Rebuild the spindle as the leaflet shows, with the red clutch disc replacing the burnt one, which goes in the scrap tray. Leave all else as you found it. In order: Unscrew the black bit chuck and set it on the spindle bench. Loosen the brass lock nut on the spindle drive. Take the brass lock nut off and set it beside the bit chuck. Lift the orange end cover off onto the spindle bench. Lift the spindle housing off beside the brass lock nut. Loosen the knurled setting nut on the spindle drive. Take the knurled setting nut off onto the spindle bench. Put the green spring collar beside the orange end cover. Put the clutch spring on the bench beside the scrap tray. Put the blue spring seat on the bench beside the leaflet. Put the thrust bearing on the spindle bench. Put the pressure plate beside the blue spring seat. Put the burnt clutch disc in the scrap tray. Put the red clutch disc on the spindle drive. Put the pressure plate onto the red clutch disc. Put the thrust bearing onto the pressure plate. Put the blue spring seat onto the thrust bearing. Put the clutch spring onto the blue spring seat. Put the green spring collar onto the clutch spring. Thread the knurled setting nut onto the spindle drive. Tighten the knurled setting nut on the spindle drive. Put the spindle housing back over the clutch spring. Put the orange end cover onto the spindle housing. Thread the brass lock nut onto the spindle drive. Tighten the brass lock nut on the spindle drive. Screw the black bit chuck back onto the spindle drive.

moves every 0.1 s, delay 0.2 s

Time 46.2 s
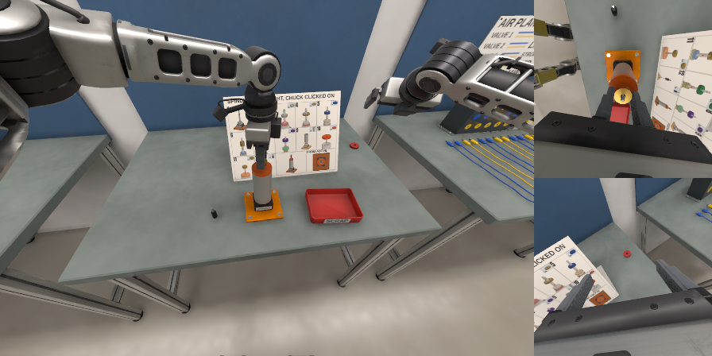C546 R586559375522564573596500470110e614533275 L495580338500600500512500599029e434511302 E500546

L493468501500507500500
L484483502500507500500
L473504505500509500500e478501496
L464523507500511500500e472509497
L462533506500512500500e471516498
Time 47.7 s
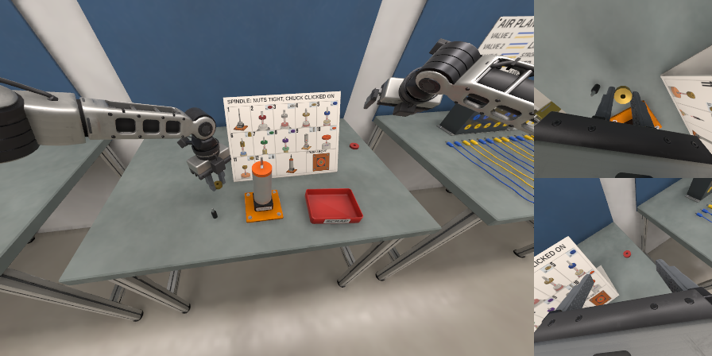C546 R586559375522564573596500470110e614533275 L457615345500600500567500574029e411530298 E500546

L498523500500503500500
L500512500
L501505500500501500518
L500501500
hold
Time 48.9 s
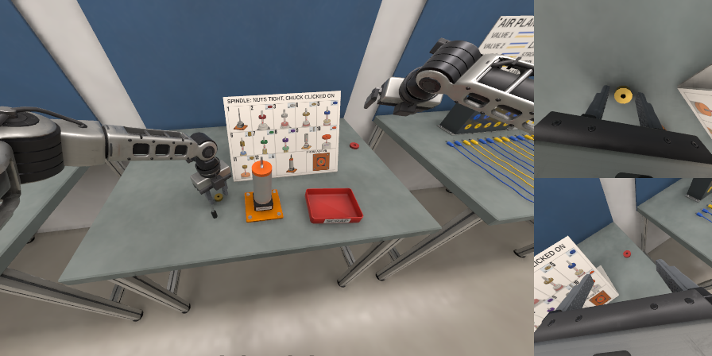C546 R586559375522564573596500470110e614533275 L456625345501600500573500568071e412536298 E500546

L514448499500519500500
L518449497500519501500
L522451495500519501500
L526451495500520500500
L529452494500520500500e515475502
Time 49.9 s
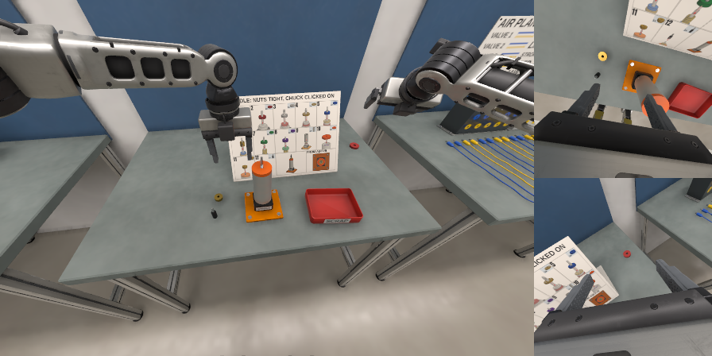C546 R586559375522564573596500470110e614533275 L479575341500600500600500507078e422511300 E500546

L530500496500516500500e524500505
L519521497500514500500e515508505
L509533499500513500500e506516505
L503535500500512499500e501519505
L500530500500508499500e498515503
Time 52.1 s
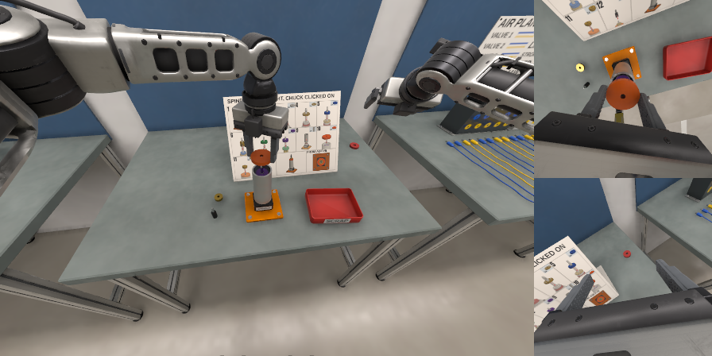C546 R586559375522564573596500470110e614533275 L494572338500600500591500459054e431512302 E500546

L458517496500510500500e461506491
L456526495500510500500e460512490
L458529496500510500500e464513489
L460532497499511500500
L460535497499511500500
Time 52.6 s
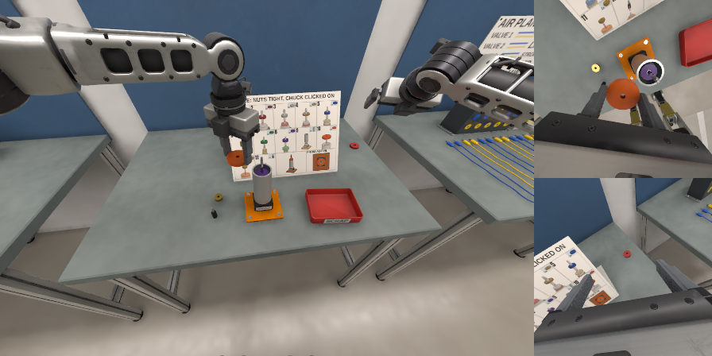C546 R586559375522564573596500470110e614533275 L475578336500600501583500444054e413516297 E500546

L461535499500510500500
L462535500500510501500
L463536499500510501500
L464538498501510500500e482515488
L466540497501510500500
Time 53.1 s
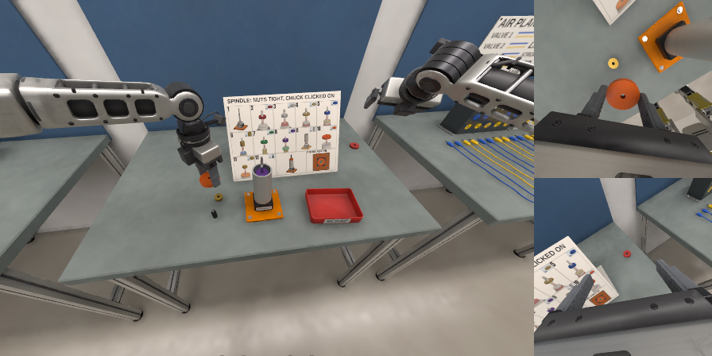C546 R586559375522564573596500470110e614533275 L454597336500600500570500429054e399526291 E500546

L469540498500511500500
L474542499500510500500
L480542499500509500500
L488534499500506500500
L496523500500503500500e504508503
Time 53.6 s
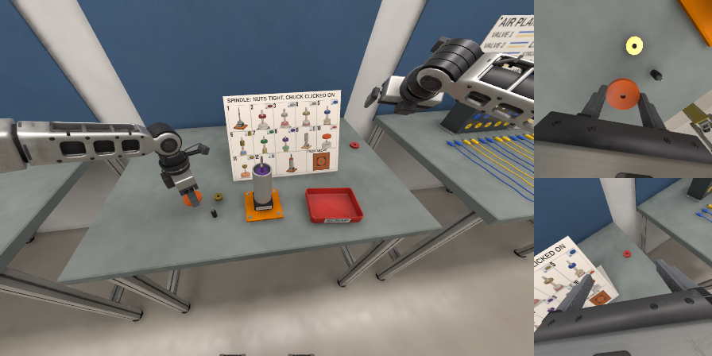C546 R586558375522564573596500470110e614533275 L438619335500600500555500417054e393535286 E500546

L500512500
L500504501501500500520
L499502500500500500500
hold
hold
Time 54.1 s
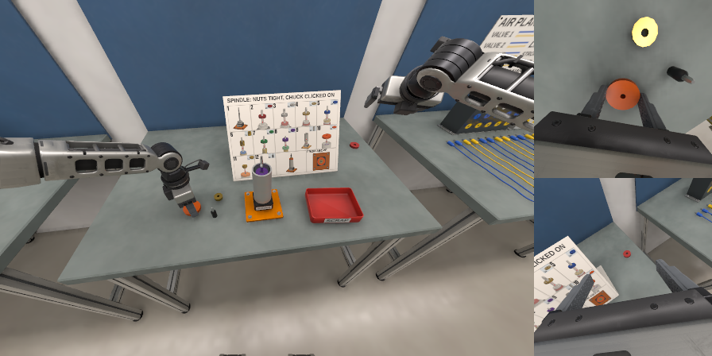C546 R586558375522564573596500470110e614533275 L435627335500600500551500414074e394538287 E500546

hold
hold
L500492500500501500504
L501483500501503500500
L508470500501508500500
L515461500500513500500
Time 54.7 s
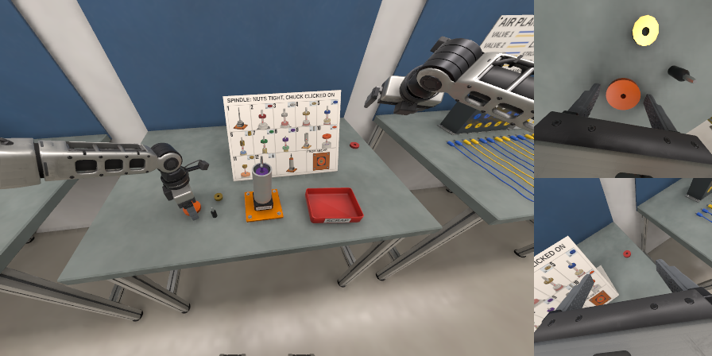C546 R586558375522564573596500470110e614533275 L435625335500600500550500414078e393536286 E500546

L523456502499516500500
L529457503499516500500e512479510
L533459502500516500500
L535462501500516501500
L538464501500516500500
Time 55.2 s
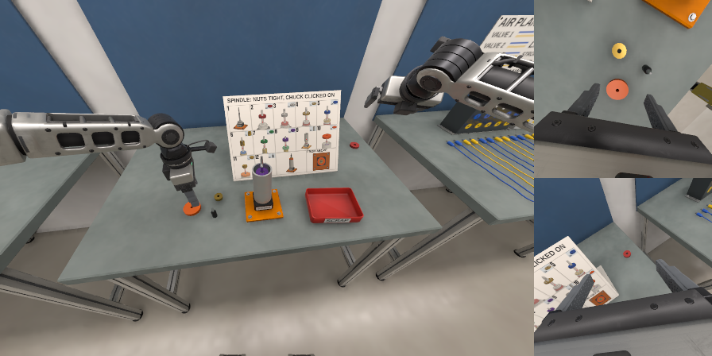C546 R586559375522564573596500470110e614533275 L447604335501600500527500404078e397527289 E500546

L540464502500516500500
L540464502500516500500
L541465502500516500500e530482513
L542468502500516500500e534482513
L542470503500516500500
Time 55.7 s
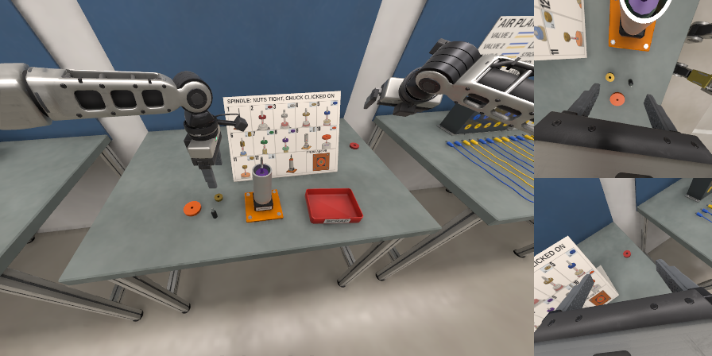C546 R586559375523564573596500470110e614533275 L468585336500600500496500400078e410518297 E500546

L543473503500516500500
L542478502500515500500
L534492502500512500500
L524508502500510500500
L513529502500512499500e512513505
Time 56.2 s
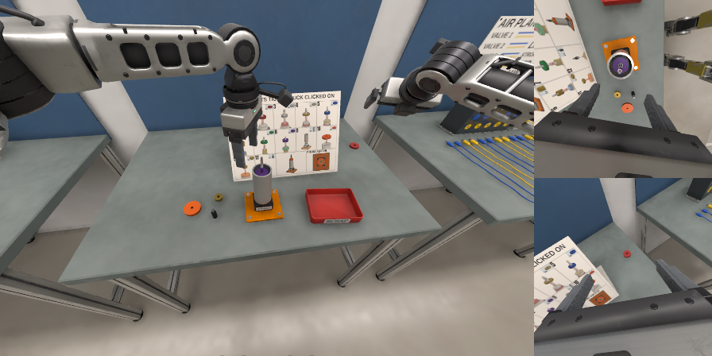C546 R586559375523564573596500470110e614533275 L490570337500600500468500405078e429514302 E500546

L504543502500514499500e503519504
L500543500500511500500
L500534499500507500500
L500520499500504500500
L499508500
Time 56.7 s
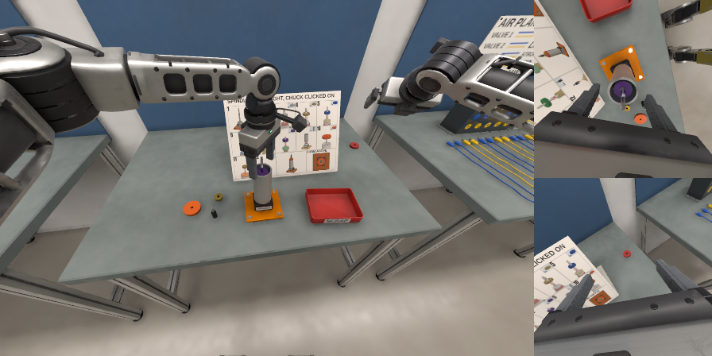C546 R586559375522564573596500470110e614533275 L495587338500600500449500414078e433523304 E500546

hold
hold
L500500501500500500465
hold
L500500500
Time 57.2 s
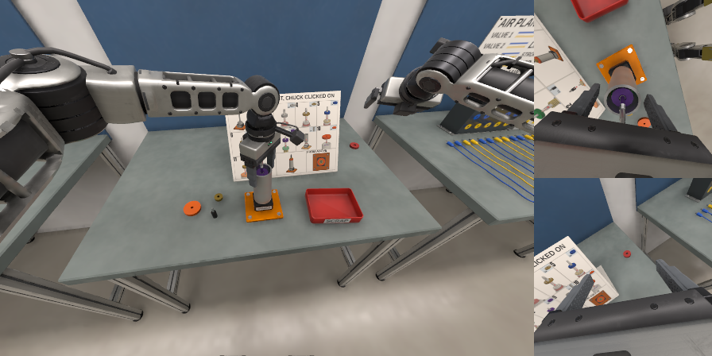C546 R586559375522564573596500470110e614533275 L495591338500600500447500415077e432524304 E500546

hold
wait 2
L500484500501502500500
L500467500501504500500
L500453500500506500500e498477496
L500447500500508500500e500474495
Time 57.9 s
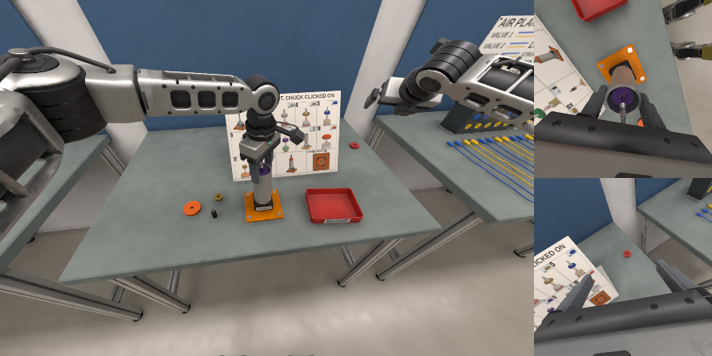C546 R586559375522564573596500470110e614533275 L495586338500600501445500417055e432521304 E500546

L500444500500509500500e502473494
L501445499500509500500e504475494
L501451499500508500500e505478494
L499460500500507500500e505483495
L488478505500507500500e496493497
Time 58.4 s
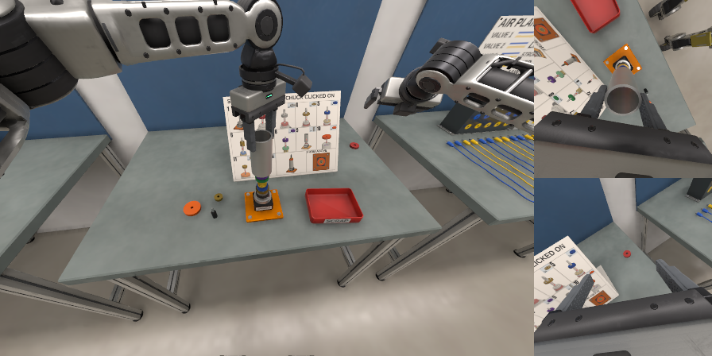C546 R586559375522564573596500470110e614533275 L495558338500600500433501426055e433508301 E500546

L476497511500506500500e485501498
L464512517500507500500e477509499
L458521521500508500500e474514499
L456527522500509500500e473517498
L457531520500509500500e475519498
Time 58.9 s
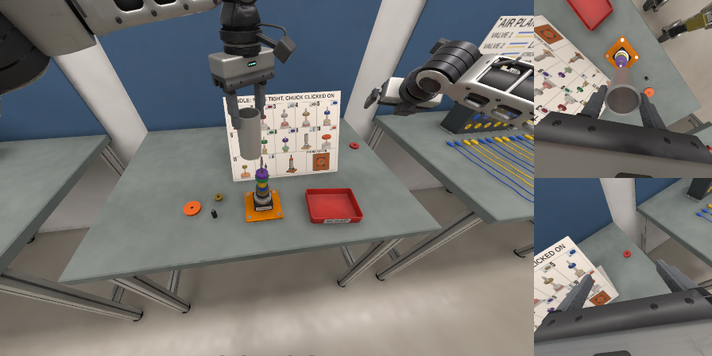C546 R586559375522564573596500470110e614533275 L483554343500600500423500436055e425509300 E500546

L458534519500509500500e477520497
L459536519500509500500e481519497
L461537517500509500500e484518497
L463539516500509500500
L466542514501509500500
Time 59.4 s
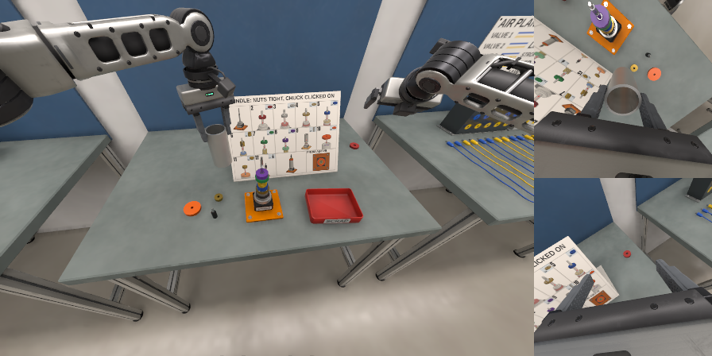C546 R586559375522564573596500470110e614533275 L460572354501600500414500450055e413520298 E500546

L470545512501509500500
L478547509500509501500
L485546506500508501500
L493536503501506500500e501515500
L497523501
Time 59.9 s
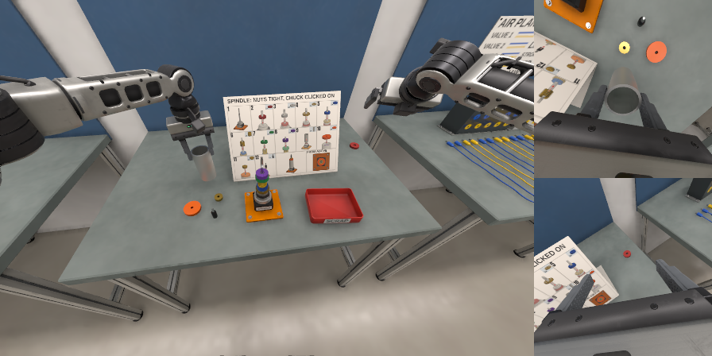C546 R586559375522564573596500470110e614533275 L445597360500600500406500465055e411533298 E500546

L501512500500501500500
L501506500500500500519
L501501500500500500500
hold
hold
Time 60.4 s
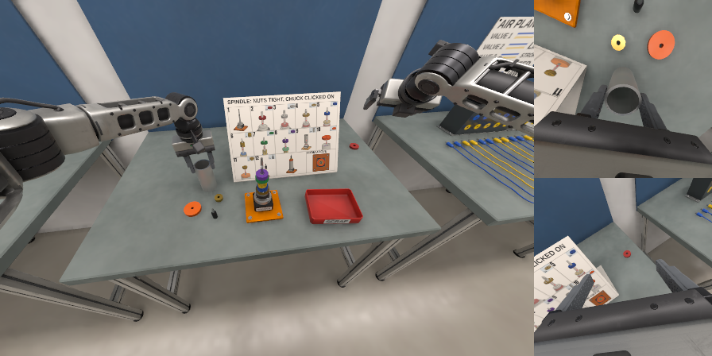C546 R586559375522564573596500470110e614533275 L443607361500600500405500469074e411537298 E500546

hold
hold
L500486500500504500500
L501471499500508500500
L510461495500513500500
L520458490500517500483
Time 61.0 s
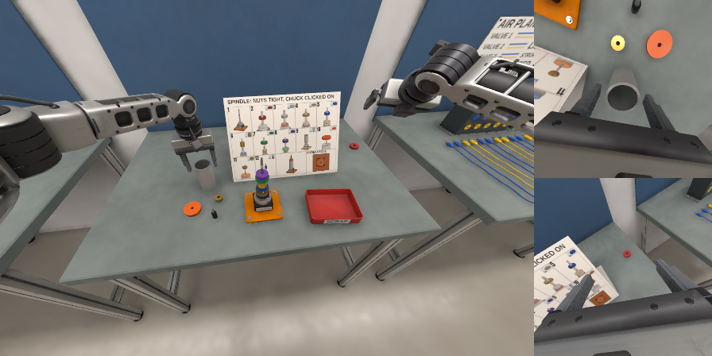C546 R586559375522564573596500470110e614533275 L444601361500600500403500475074e410534298 E500546

L531460486500520500500e504478501
L539464483500520500500e510477503
L544468480499520500500e514481504
L545470479499520500500
L547473479500520500500
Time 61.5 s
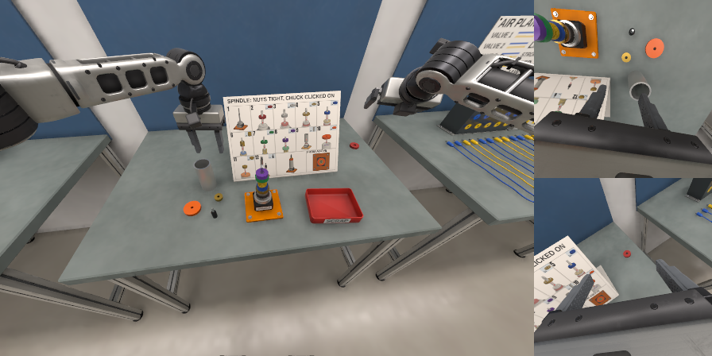C546 R586559375522564573596500470110e614533275 L461579353500600500400500510057e413522299 E500546

L549477479500520500500
L549483478499520500500
L547489479499519500500
L539502483500517500500e524498505
L529516488500515500500e518504504
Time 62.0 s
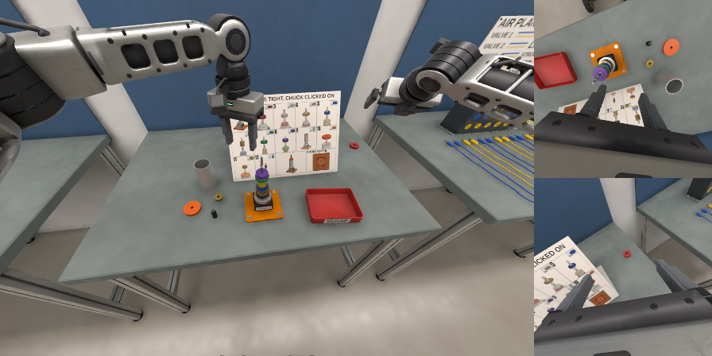C546 R586559375522564573596500470110e614533275 L487569341500600500411500546057e426518302 E500546

L515533494500516499500e510515505
L505544498500516499500e502522504
L500542500500512500500
L499532501500508500500
L500518501
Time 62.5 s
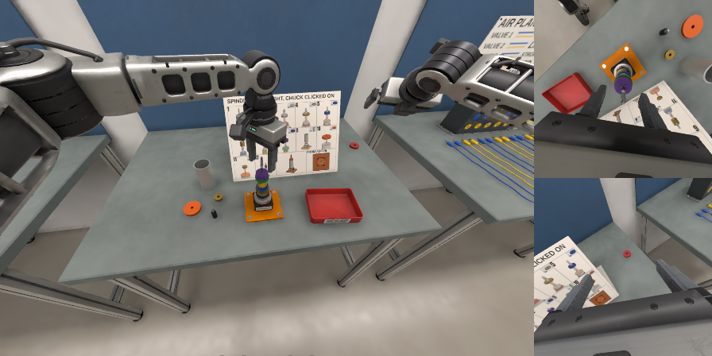C546 R586559375522564573596500470110e614533275 L495585338500600500427500569057e432525304 E500546

L500507500500501500465
hold
hold
hold
hold
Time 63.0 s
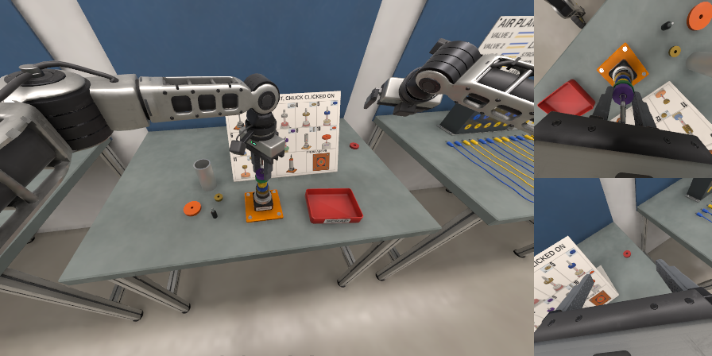C546 R586559375522564573596500470110e614533275 L495590338500600500430500571033e432528304 E500546

hold
L500500500500478500500
L500500501500456500500e501497500
L500499501500446500500
L500499501501445500500
L500500500501446500500e500497500
L500500500500447500500
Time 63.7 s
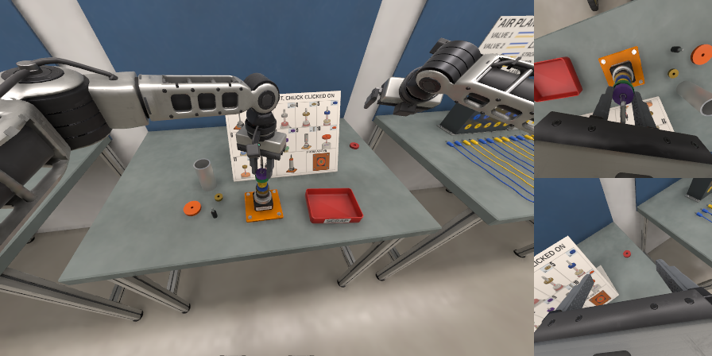C546 R586559375522564573596500470110e614533275 L495590338500600500402500517033e432527305 E500546

L500500500500447500500
L500500500500446500500e501496500
L500500500500446501500
L500499500500446501500
L500499500500446500500e501496500
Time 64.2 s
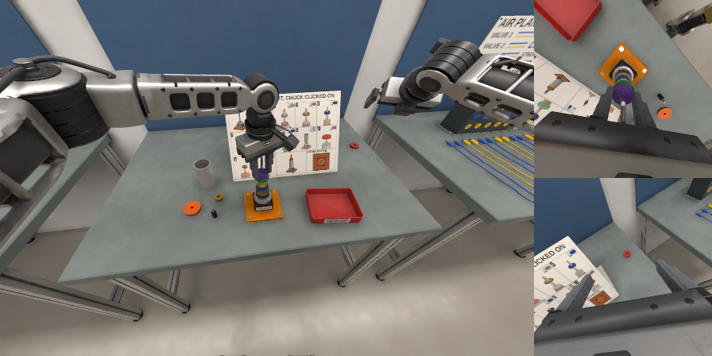C546 R586558375522564573596500470110e614533275 L495590338500600500432500426033e432525304 E500546

L500499500500447500500
L500499500500447501500
L500499500500446500500e502495500
L500499500500446500500
L500500500500447500500
